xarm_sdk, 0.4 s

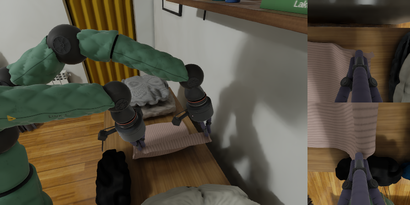R 385 444 189, 5 22 -97, 96 -27 -1, 7. L 566 624 188, 31 14 -94, 92 -29 26, 7. Camera 632 164 645, -44 67 -59, 85 53 -3
right.set_servo_cartesian([385.5, 443.7, 188.5, -179.2, -13.2, 74.2])
right.set_gripper_position(56)
left.set_servo_cartesian([566.1, 624.1, 188.1, 164.6, -12.7, 75.9])
left.set_gripper_position(55)

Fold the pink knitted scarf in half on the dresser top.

right.set_servo_cartesian([382.4, 448.5, 302.0, -172.2, -16.3, 73.6])
right.set_gripper_position(42)
left.set_servo_cartesian([557.8, 631.2, 301.6, 154.7, -15.6, 78.3])
left.set_gripper_position(47)
